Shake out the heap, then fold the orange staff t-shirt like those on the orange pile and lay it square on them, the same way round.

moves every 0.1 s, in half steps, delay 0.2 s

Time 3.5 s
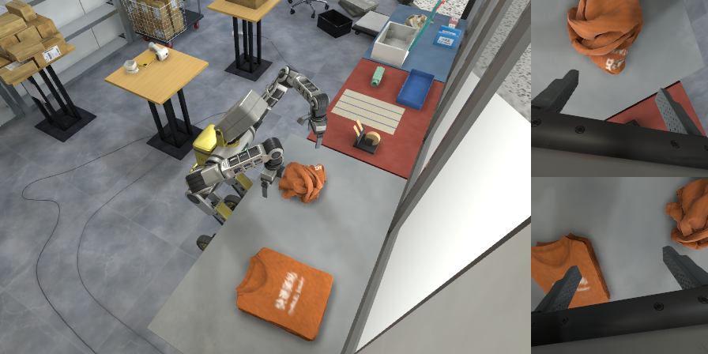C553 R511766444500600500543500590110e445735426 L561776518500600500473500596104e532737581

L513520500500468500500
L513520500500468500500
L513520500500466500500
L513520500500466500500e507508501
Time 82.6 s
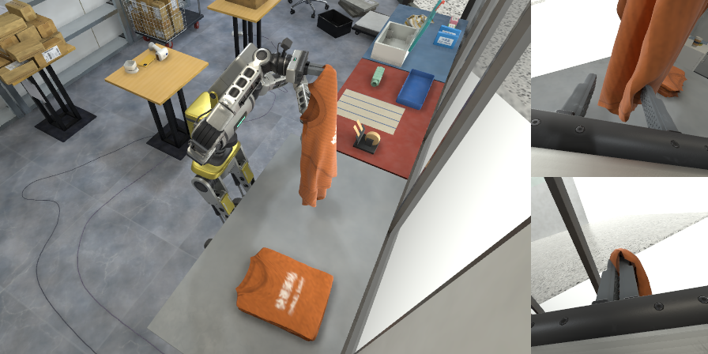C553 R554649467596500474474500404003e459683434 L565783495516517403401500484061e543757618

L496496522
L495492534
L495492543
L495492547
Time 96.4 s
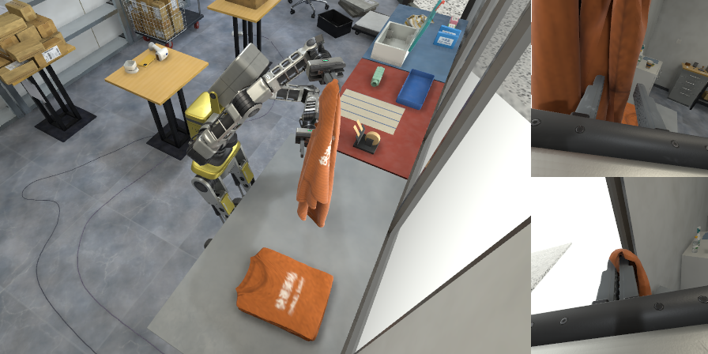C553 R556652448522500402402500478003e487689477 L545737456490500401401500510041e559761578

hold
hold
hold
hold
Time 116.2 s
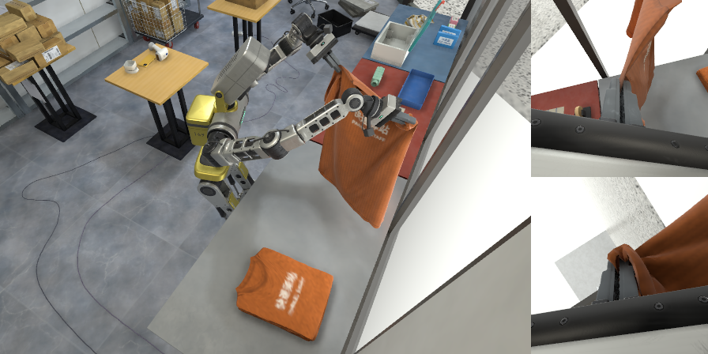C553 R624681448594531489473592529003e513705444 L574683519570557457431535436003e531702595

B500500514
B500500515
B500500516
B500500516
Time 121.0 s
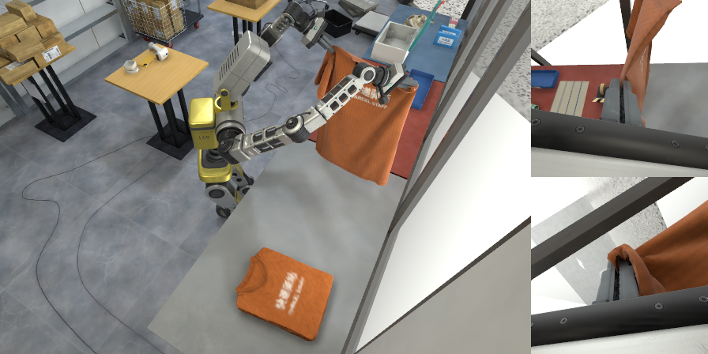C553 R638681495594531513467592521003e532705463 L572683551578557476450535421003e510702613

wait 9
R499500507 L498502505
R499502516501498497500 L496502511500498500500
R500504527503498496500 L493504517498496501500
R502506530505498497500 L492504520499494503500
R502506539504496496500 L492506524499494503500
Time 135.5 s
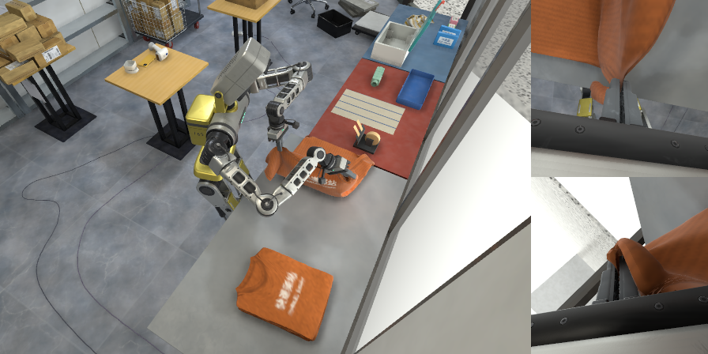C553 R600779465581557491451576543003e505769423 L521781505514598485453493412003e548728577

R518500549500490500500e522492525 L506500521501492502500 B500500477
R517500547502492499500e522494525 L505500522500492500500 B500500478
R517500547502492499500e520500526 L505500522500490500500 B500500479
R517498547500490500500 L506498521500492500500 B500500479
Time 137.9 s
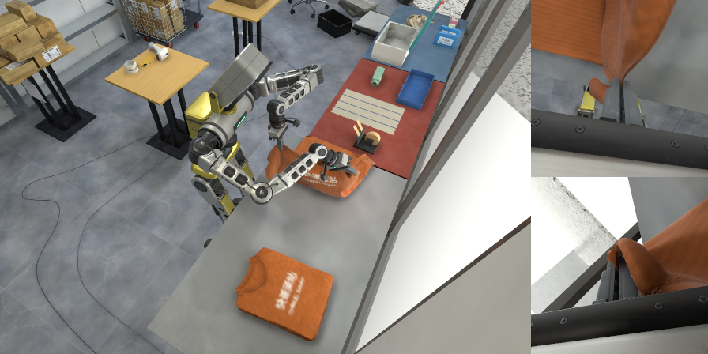C553 R602779471582558494449576541003e500766434 L522781508514598485456493410003e559728573

L500500500
hold
R498502496 L498504496
R495508491501502502500 L495510491
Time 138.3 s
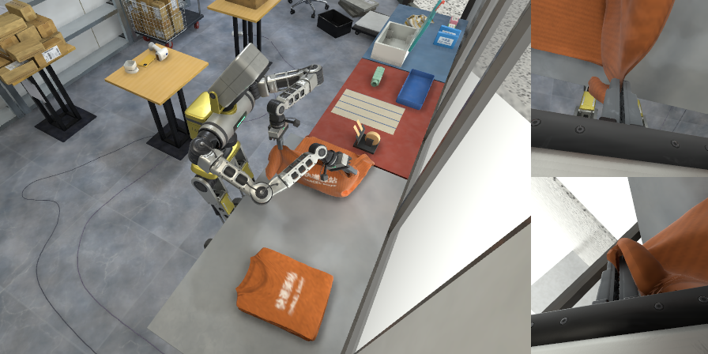C553 R602779471582558494449576541003e500766434 L522781508514598485456493410003e559728573

R494516483 L492516484498500501500
R490524476500504504500 L488522477496500500500
R486530471500506504500 L486528471496500500500
R484536468501506506500 L484534468496500502500
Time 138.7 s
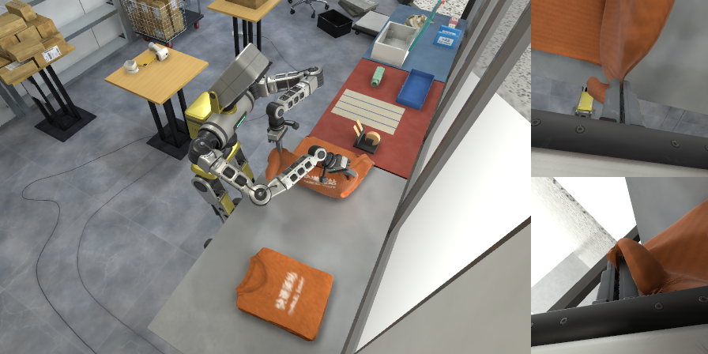C553 R601782467580559493448575542003e499768432 L521785505514598484456492411003e559730569

R483538466501504506500 L485536465496500502500
R485536465501504506500 L485536465496500500500
R485536465501506506500 L482534464496500500500
R483536466501506506500 L482534464495500503500
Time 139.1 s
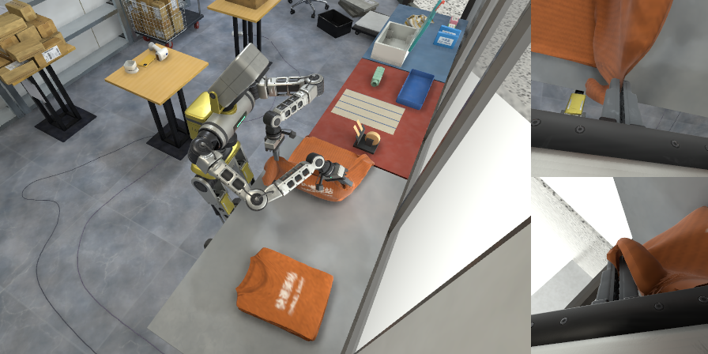C553 R597790460577563490447572544003e494772428 L517793497514597482456489411003e559734559

R483538466501506506500 L483536466495502503500
R485536465501506506500 L483536466496502500500
R482538464501506506500 L483536466496500500500
R482538464501506506500e480506483 L485534465496500500500
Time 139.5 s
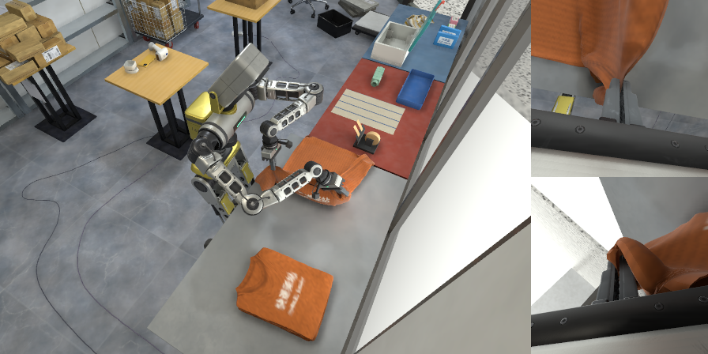C553 R593799452574566487446569547003e490775425 L513801490513597479455486412003e558740551

R483536466501506506500 L483534466496500500500
R485536465501506506500 L483536466495500503500
R483538466501504506500 L482536464495500503500
R483536466500504504500 L485536465496500500500
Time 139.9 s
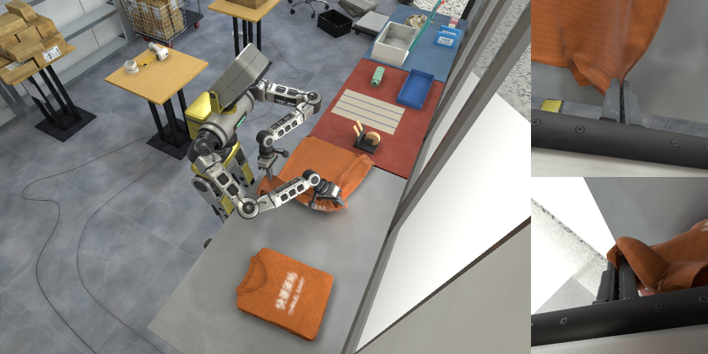C553 R589807444570570485445566550003e486777422 L509809482512596476456483412003e556745543

R482536464500506504500 L483534466496500500500e483518466
R485536465501506506500 L483534466496500502500
R483536466501506506500 L485534465496502502500
R482536464501506506500 L483536466494502501500
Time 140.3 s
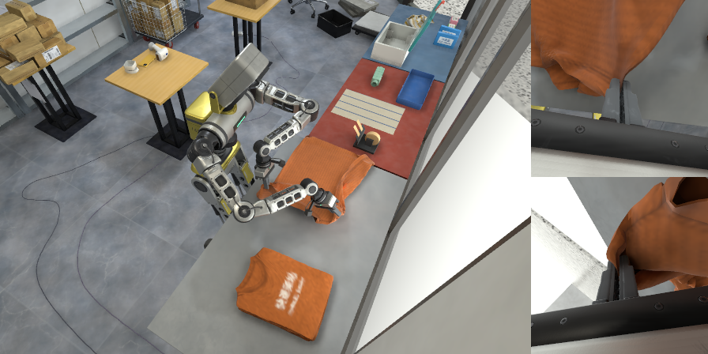C553 R585815437566573482444564553003e482779420 L506817474512596473456481412003e552750536

R483536466501506506500 L482536464
R483538466501506506500 L483536466496500500500
R484536463499506507500 L483534466496500502500
R485536465499506507500e489500492 L483534466495500503500
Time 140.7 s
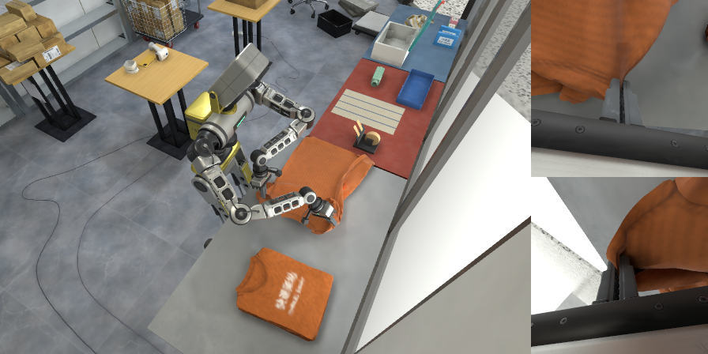C553 R582824429562576480443561556003e479781418 L502825466511595470455478413003e548757530

R484536468501504506500 L483536466
R483536466501504506500 L485536465496500500500
R480538465501506506500 L484534463496500500500
R483536466500506504500 L482534464494500501500
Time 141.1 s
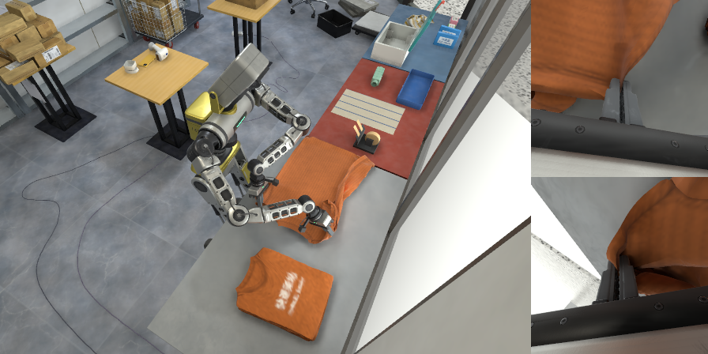C553 R578832421557579478443558558003e476782417 L498833459510594468456475414003e543763525

R484532468500506504500 L484532468e478516482
R486530471500504504500 L486528473496500502500
R488524477502504504500 L489522479496500502500
R492518484502504504500 L492518484
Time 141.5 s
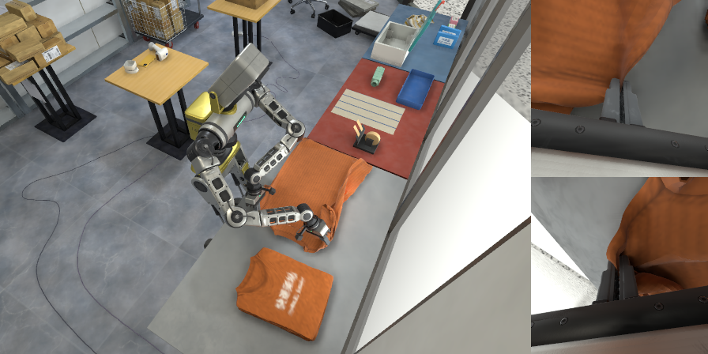C553 R574839414553581476443556560003e474783417 L495840451510593465456472415003e537767520

R495510491 L495510491
hold
R499500498 L499500498
hold
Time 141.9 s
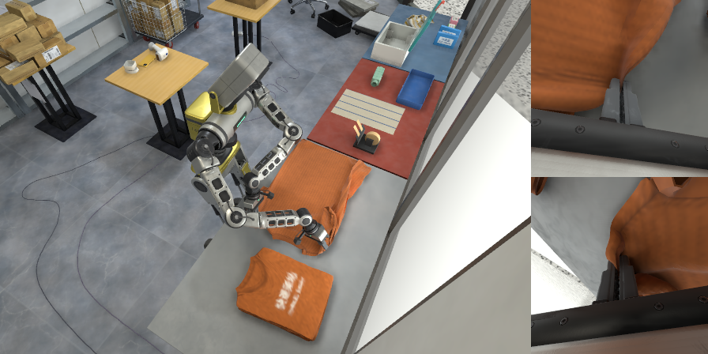C553 R573842412552582475443554562003e474784417 L494843449509593464456472415003e535769519

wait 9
R500500500500500500511 L500500500500500500514
hold
hold
hold
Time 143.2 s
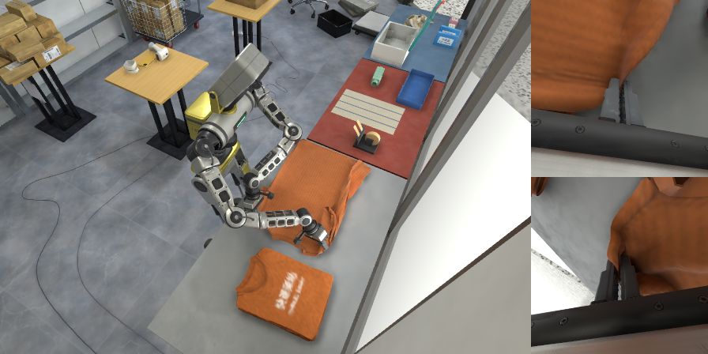C553 R573842412552582475443554562014e474784417 L493843449509593464456472415017e535769519

R500500500500500500510 L500500500500500500511
R498498501 L501498502
R496494502 L499494503
R493490504 L498488505
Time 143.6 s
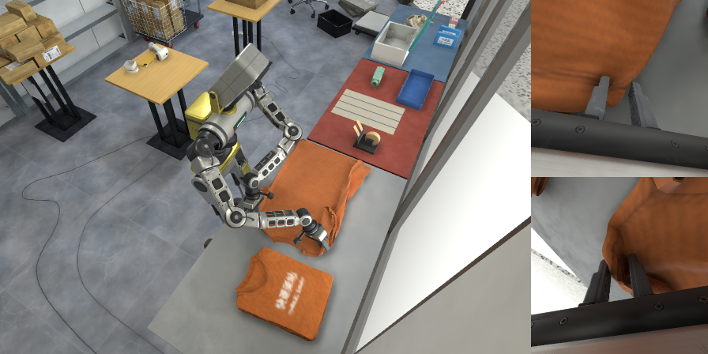C553 R573842412552582475443554562024e474784417 L493843449509593464456472415028e535769519

R489484505 L497480508
R482472509 L497466513
R475460513 L496456518
R474460511 L497456517
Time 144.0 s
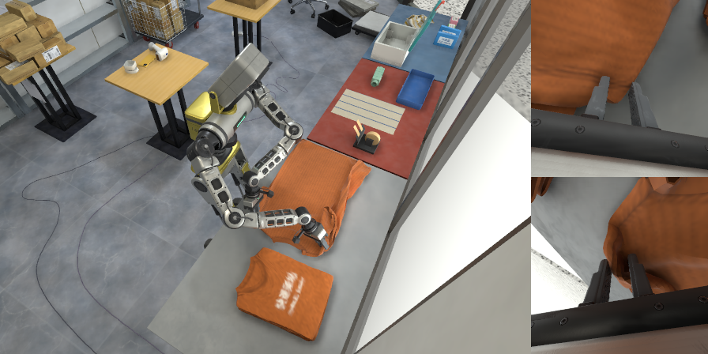C553 R571839413552582475443555562024e471783415 L493839451509593464456472415028e537767520

R480466510 L499462516
R489474510 L508470516
R497476508500500500503e501486493 L519476520501500497504
R503472510 L531470527504500494500
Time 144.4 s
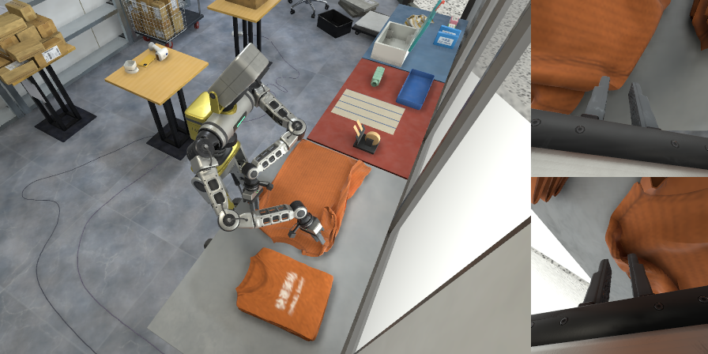C553 R566830415552582475443555562024e467781411 L493830454509593464456471415028e540762522

R503464514 L541464537506500495503e532462528
R503458519 L549458544506498495500e536456536
R503454519500500500505 L553454547505498493503
R502456521 L555454546505498493500
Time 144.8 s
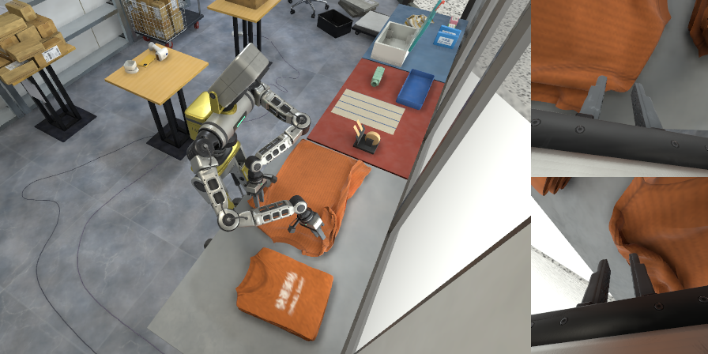C553 R566823418552582475443555562027e469778410 L501823461513593467455475414035e547755528

R502456521 L558456547506498495503
R504458521 L559458546508498494500
R503460519500500500505 L559460546507498492503
R503462519 L559462546505498493500
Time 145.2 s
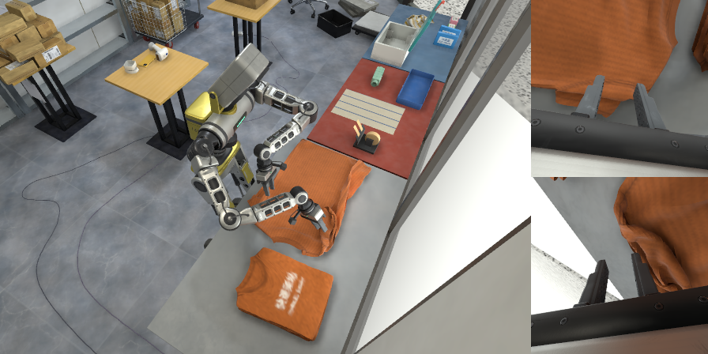C553 R567813423552582475443555562032e472775410 L513812472518594471455481413041e554747540

R501464520 L562466547505500493500e516464559
R502466521499498503500e514482502 L564468546505500493500e514464563
R502470521499494503500 L563470544504498494500
R504470521499490503500 L563470544501498493500
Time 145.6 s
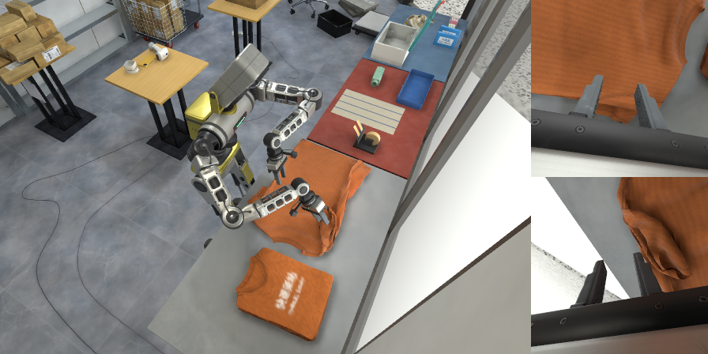C553 R567805427552582475443555561037e475773411 L527804482524594475455487412044e559739553

R502474521500488504504 L563472544501498493503
R502472521498486505500 L566472545503498492500
R501474524499486507500 L567472544503500492500
R501472524499486507500 L567472544501500493500
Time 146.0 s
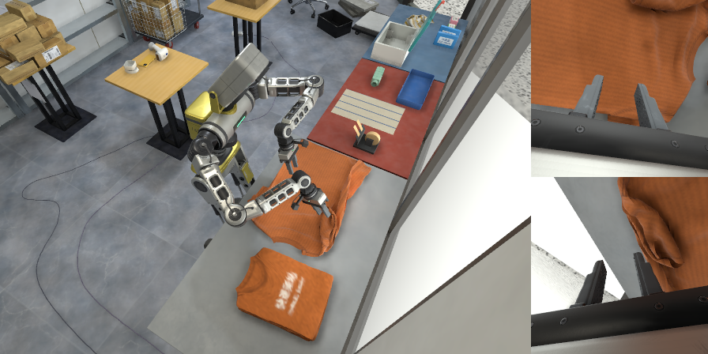C553 R568798432551583479437553556041e477769411 L541797492529593476456490411047e560735569

R502472521498486505500 L567474544501498493500e491488565
R502474521498486505500 L568474542501498493500e488484564
R500476522500486504503 L568474542501498493503
R500476522498486505500 L571474543501498493500
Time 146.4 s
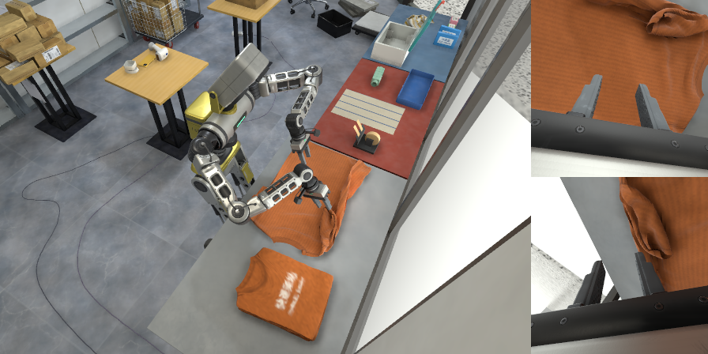C553 R568792437549585483429551548041e481766412 L556791502534591477456494411047e559732585

R500476522499484507500 L571476543501500493500
R500478522499486507500 L571476543500500491500
R500478522498486505500 L571478543500498491500
R500478522498486505500 L573478542501498493500
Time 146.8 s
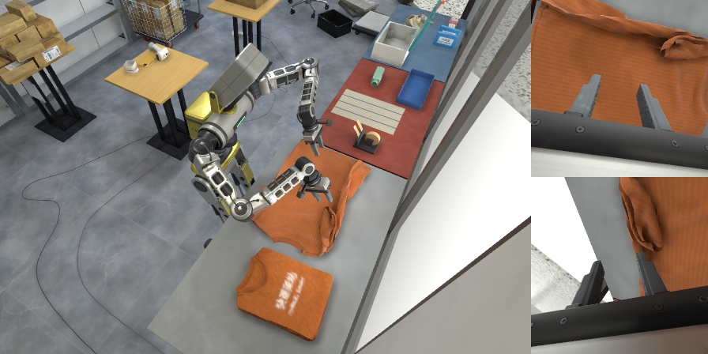C553 R568787442547588488421548539044e484763414 L572786511539589477456496410050e555732597

R502480521500486504500 L574480541501498493503
R503482523500486504503 L575482542501498493500
R500482522498486505500 L575482542501498493504e489500522
R498482523498486505500 L575484542501500493500e489498519
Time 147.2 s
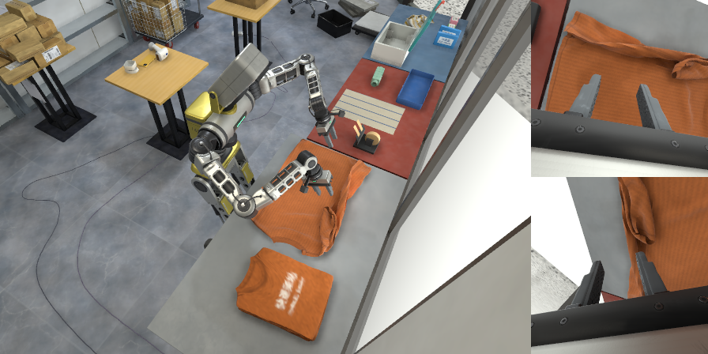C553 R568782447545589493416545530044e487760416 L588781520544587478457499410053e552734605

R498484523498486505500 L574486541503500492500e493502513
R500486522499486507500 L576486540503498492500e496504509
R500488522499486507500 L576488540500498491500e496502506
R501490520500486504500 L567492535
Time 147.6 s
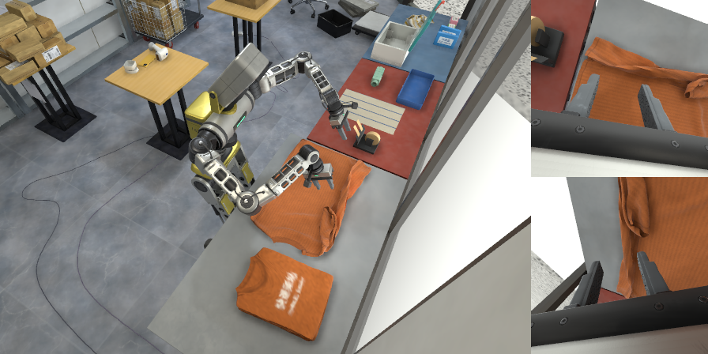C553 R568778452541591496411541520047e491757418 L605778530549585479457503410054e550734608

R499494516499490503503 L557492529499500494500
R499496512499492503500 L544494520
R500496509499494503500 L530498514501498497500
L514498506501498497500
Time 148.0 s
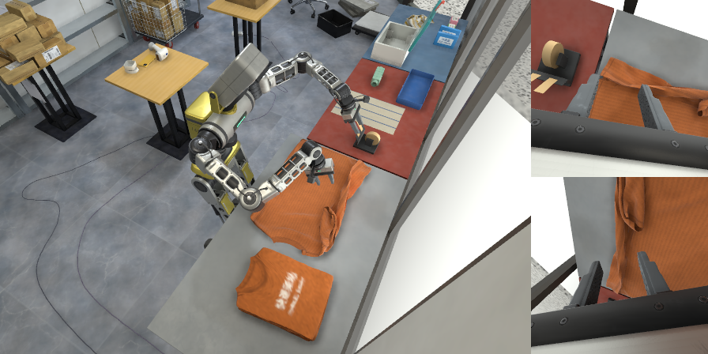C553 R568776456538592499408538511050e493755420 L620776537553582479458504409054e550734608

R500500500
hold
hold
hold
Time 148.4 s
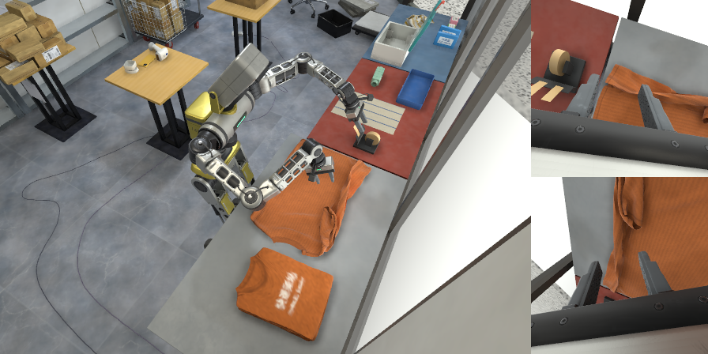C553 R568776457537593500408537509050e493755420 L622775538554582480459505409054e550735607

hold
B501500500
B510500500
B521500500
B526500500
B518500500
hold
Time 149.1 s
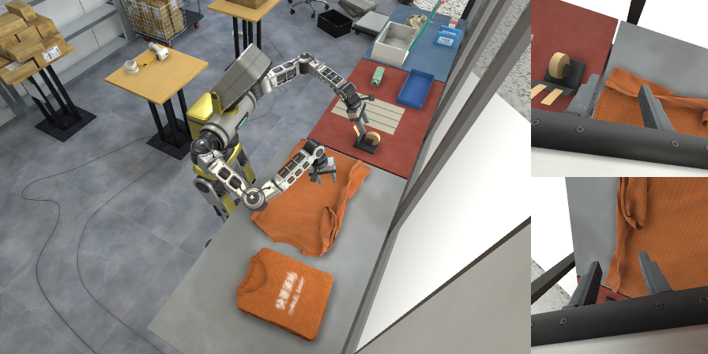C553 R573776455538593500408537509050e500755417 L628775536554582480459505409054e557734604

hold
hold
hold
hold
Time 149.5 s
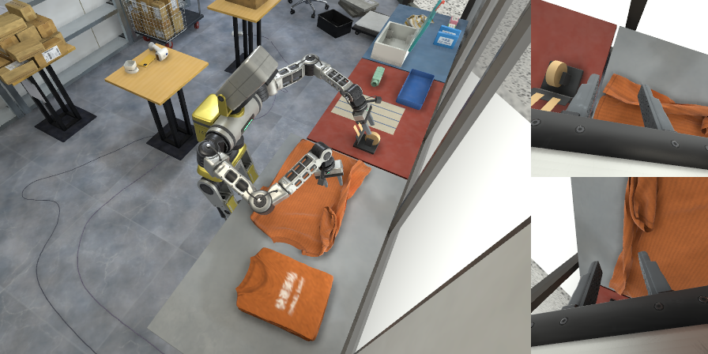C553 R576776453538593500408537509050e501755416 L630775534554582480459505409054e558734604

hold
hold
R500508500e500506500 L500508500e500506500
R500520500e500518500 L500520500e500518500
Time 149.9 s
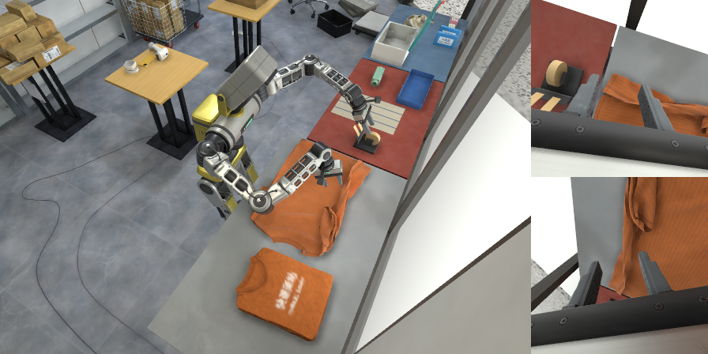C553 R576776453537593500408537509050e501755416 L630775534554582480459505409054e558734604

R500532500e500532500 L500532500e500532500
R500542500e500540500 L500542500e500540500
R500550500e497546499 L500550500e500544500
R500546500e500544500 L500546500e500542500
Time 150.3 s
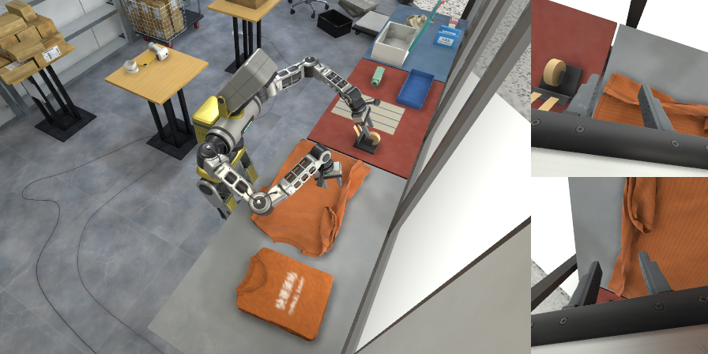C553 R576782453537593500408537509050e501761416 L630781534554582480459505409054e558741604

R500542500e500542500 L500542500e500542500
R500540500e500542500 L500540500e500542500
R500544500e500542500 L500544500e500544500
R500544500e500542500 L500544500e500544500
